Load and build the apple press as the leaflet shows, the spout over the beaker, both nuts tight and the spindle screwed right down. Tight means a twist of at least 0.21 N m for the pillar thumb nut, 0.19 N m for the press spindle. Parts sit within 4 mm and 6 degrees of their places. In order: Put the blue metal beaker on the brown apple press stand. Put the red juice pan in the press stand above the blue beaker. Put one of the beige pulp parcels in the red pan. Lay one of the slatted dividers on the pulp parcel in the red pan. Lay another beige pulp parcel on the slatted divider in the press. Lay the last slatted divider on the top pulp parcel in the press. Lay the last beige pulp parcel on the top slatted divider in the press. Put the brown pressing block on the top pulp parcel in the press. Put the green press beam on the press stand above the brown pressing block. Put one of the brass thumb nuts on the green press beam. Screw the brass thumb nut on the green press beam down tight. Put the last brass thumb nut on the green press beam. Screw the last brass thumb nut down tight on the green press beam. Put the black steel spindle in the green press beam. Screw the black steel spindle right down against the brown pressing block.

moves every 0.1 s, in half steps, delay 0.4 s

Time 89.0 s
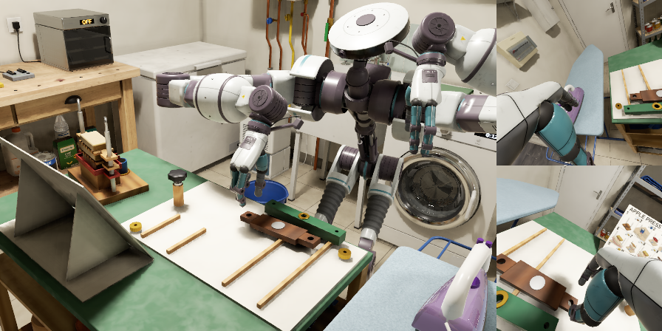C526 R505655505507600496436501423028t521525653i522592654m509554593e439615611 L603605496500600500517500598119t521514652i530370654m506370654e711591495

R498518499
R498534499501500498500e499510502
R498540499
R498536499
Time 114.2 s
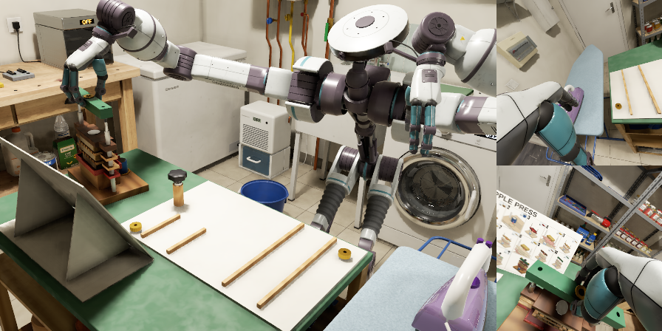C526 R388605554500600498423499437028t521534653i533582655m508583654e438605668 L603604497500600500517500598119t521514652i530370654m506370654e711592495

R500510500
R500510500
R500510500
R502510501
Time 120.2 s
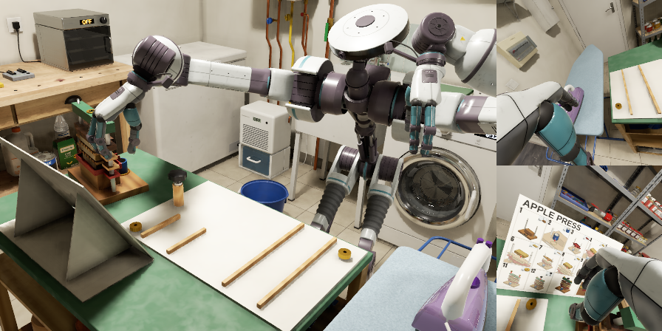C526 R421625505500600500411500454041t521527653i534588655m509589654e436602630 L603604496500600500517500598119t521514652i530370654m506370654e711591495

R518578469e506524466
R515566474
R510552485500500500500
R504538493
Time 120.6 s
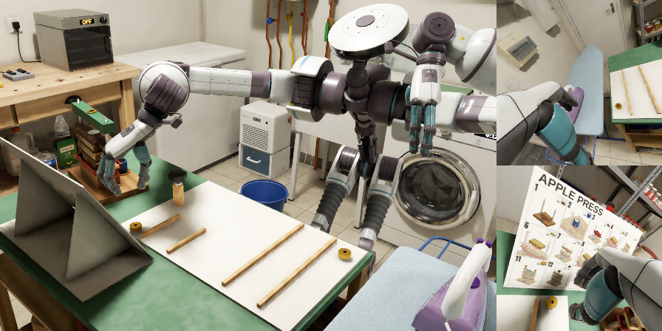C526 R427646496500600500408500461041t521527653i534588655m509589654e437608621 L603604497500600500517500598119t521514652i530370654m506370654e711592495

R502520497
R500506500
hold
hold
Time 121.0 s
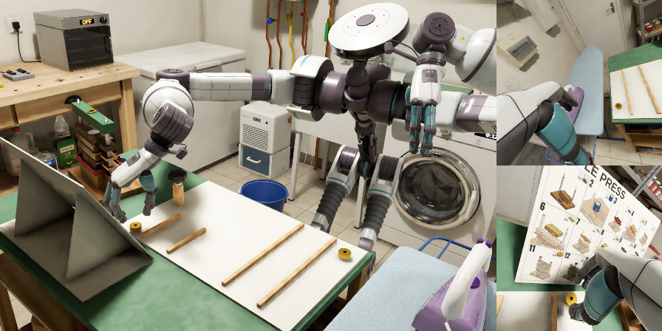C526 R430662490500600500407500464041t521527653i534588655m509589654e438614615 L603604497500600500517500598119t521514652i530370654m506370654e711591495

R500510500
R502522501
R501524503
R501516503t500502500i500497500m500499500
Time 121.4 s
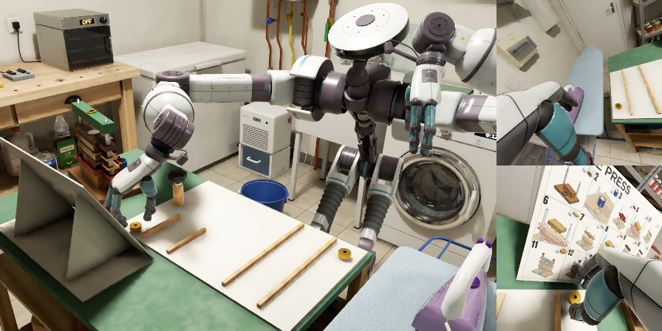C526 R430663490500600500407500463041t521527653i534588655m509589654e438615615 L603604497500600500517500598119t521514652i530370654m506370654e711591495

R502510501t500505500i500494500m500495500
R502506501t500509500i500491500m500492500
R500504500t500510500i500490500m500490500
Rt500511500i500492500m500489500
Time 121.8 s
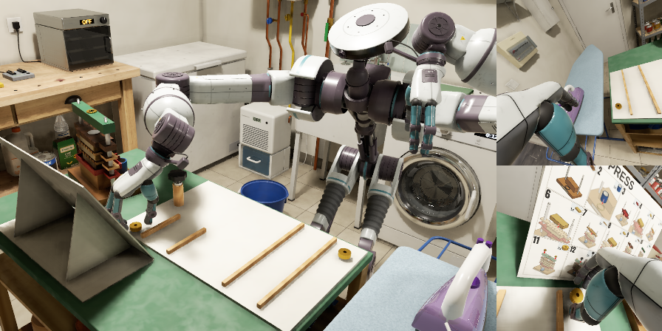C526 R431667490500600500407500463041t521527653i534588655m509589654e438616615 L603604497500600500517500598119t521514652i530370654m506370654e711591495

Rt500501499i500498499m499500500
Rt501506497i499497498m499500498
Rt501513495i498494497m499497497
hold
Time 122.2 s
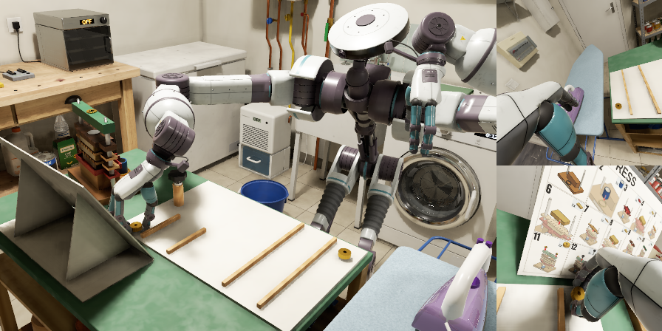C526 R431668491500600500407500464024t521535654i534579655m509580655e438617615 L603604497500600500517500598119t521514652i530370654m506370654e711591495

R500496500t502512497i499492498m500495498
R502480501t502512497e500486500
R501460503m500494498e499476504
R492444512500498500500t502513497i498491498
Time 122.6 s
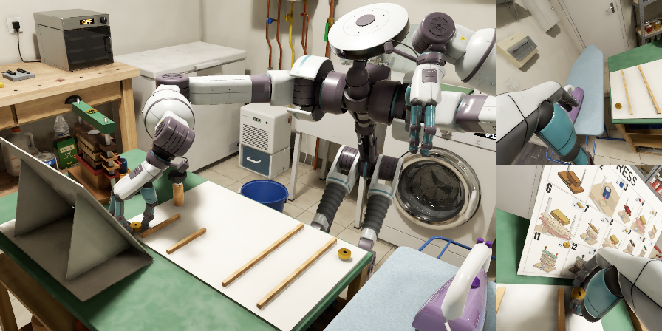C526 R431669491500600500407500463022t521537652i534579654m508580654e438617615 L603604497500600500517500598119t521514652i530370654m506370654e711591495

R484438521500494500500t502514496
R479438527500482500500t502515496m500494498
R477436530500468500500i499491497
R473424537501464498500e490478565
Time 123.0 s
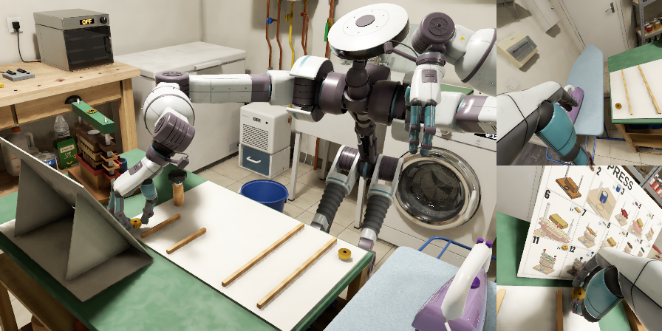C526 R431665491500600500407500463021t521537652i534579654m509580653e438614616 L603604497500600500517500598119t521514652i530370654m506370654e711591495

R467414545501464498500e492474569
R465408549498462499500e494478563
R465408549498462499500e494482559
R462410549500464500500e498486549
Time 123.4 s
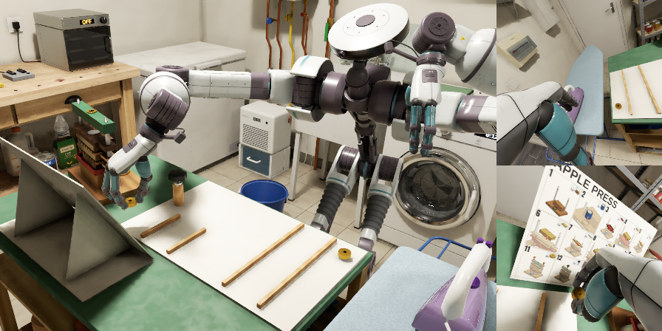C526 R427651496500600500413500451021t521537652i534578655m509579653e436611624 L603604497500600500517500598119t521514652i530370654m506370654e711591495

R462406547500464500500e501478542
R465404549499464497500
R466404552499464497500
R464414553500462500500
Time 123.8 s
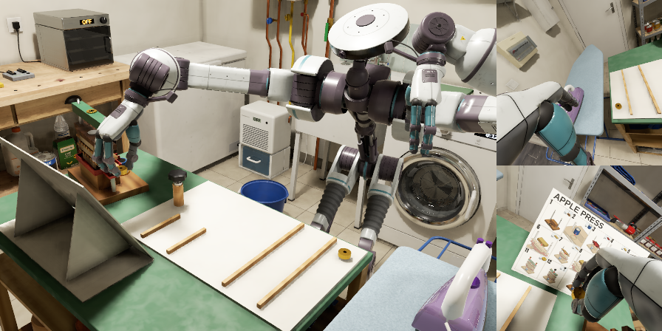C526 R420632506500600500430500429021t520537652i534578654m509579653e435606637 L603604497500600500517500598119t521514652i530370654m506370654e711592495

R459430557500462500500
R451448566501464498500
R444464576501464498500e501496527
R436480585500464500500e501500532
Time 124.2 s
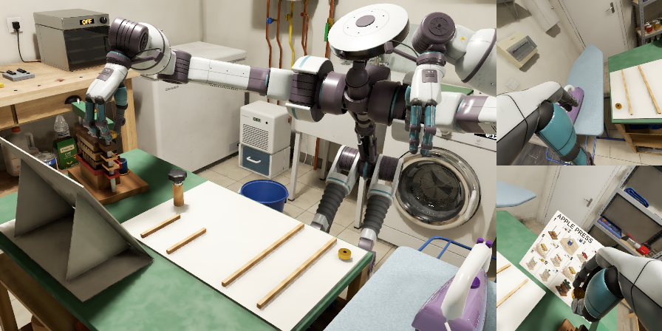C526 R412611517500600500452500412021t520537652i534578654m509579653e436602645 L603604497500600500517500598119t521514652i530370654m506370654e711592495

R431492593500464500500t504515496i498491497e501506532
R432500591501462498500e502506523
R434500588503464499500e501498510
R434500584502464501500e500492500
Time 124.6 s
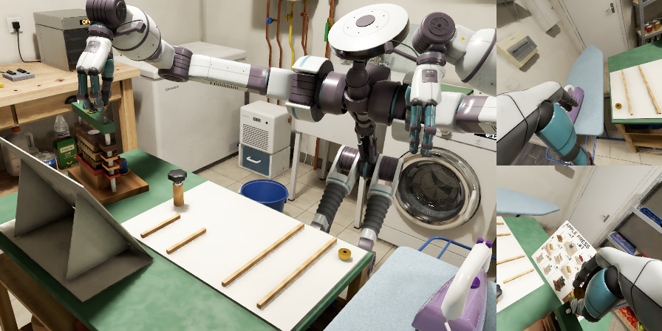C526 R401598534500600500482500402021t520537652i534578654m509579653e436601652 L603604496500600500517500598119t521514652i530370654m506370654e711591495

R438500579502464501500
R449502565503464499500
R461506548503466499500
R465514542504478501500
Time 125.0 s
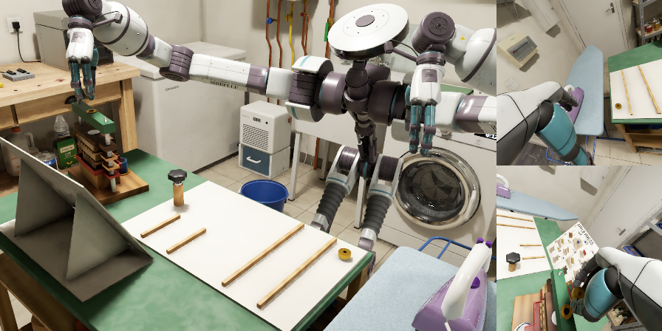C526 R386598554500600499510499400021t522537652i534578654m509579653e436601656 L603604497500600500517500598119t521514652i530370654m506370654e711591495

R469520539504490501500
R480526530
R491526518
R497518508502500501500
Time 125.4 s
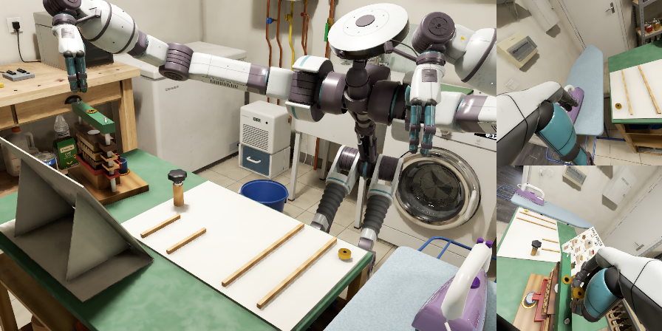C526 R377598566500600498533498406021t522537652i534578654m509579653e436600653 L603604497500600500517500598119t521514652i530370654m506370654e711591495

hold
Rt501515496
hold
hold
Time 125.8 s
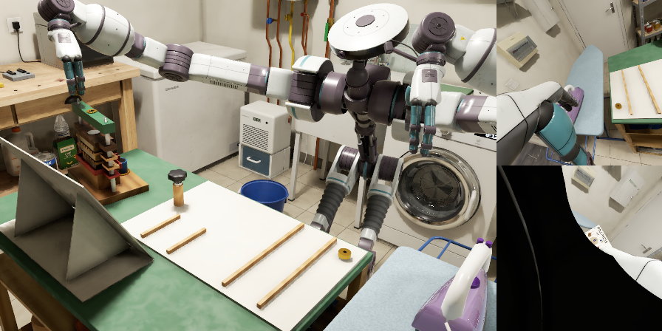C526 R372603573500600500537500407021t522537652i534578654m509579653e436601653 L603604497500600500517500598119t521514652i530370654m506370654e711591495

R500504500500504500500
R502508501500508500500
R502510501500508500500
R502510501500508500500
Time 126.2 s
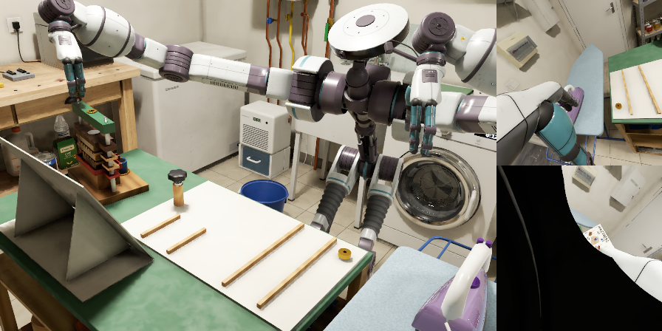C526 R372604573500600500537500407021t521537652i534578654m509579653e436602654 L603604497500600500517500598119t521514652i530370654m506370654e711591495

R499510502
R499510502
R498510499
R500510500
